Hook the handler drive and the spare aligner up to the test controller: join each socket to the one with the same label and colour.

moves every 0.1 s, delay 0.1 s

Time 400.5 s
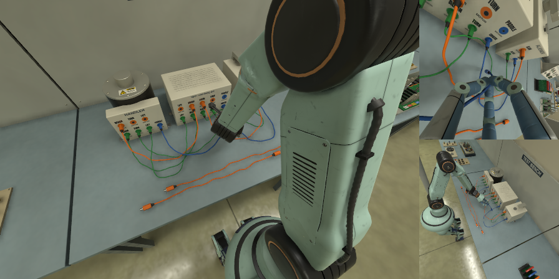C555 R523634370522564573592461506000t500493647i507502648m491505649e528515291 E478555

R492498473502512500500
R492499474502513499500
R492502476502512498500
R492504478502511498500
R493507478502511499500
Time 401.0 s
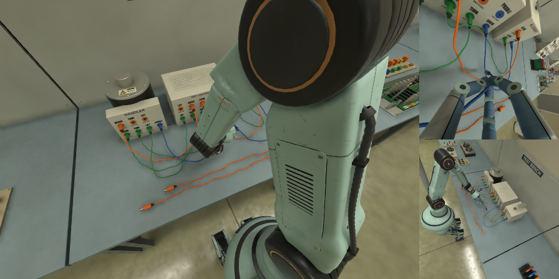C555 R520633357538561570591460486000t500493647i507502648m491505649e522515288 E478555

R493510479502511499500
R493514479501510499500
R494516479501510499500
R495514483501508499500
R496510488501505499500
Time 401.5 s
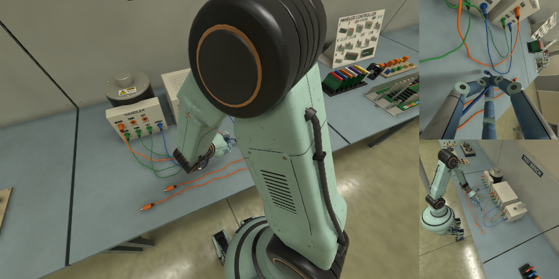C555 R517640345551558563585459468000t500493647i507502648m491506649e511521290 E478555

R499505493500503499500
hold
hold
hold
hold
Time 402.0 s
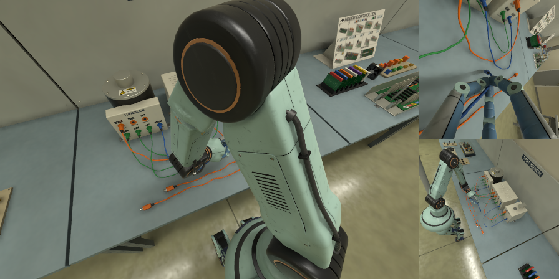C555 R516642342554557561584459464000t500493647i507502648m491506649e507523291 E478555

hold
hold
hold
R498503499500501500500
R496507498500502500500
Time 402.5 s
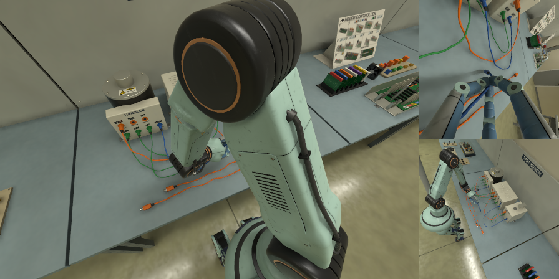C555 R516642342555557561584459464000t500493647i507502648m491506649e507523291 E478555

R494510498501503500500
R493511498501504500500
R493512498500504500500
R493513498500504501500
R493512499500504501500
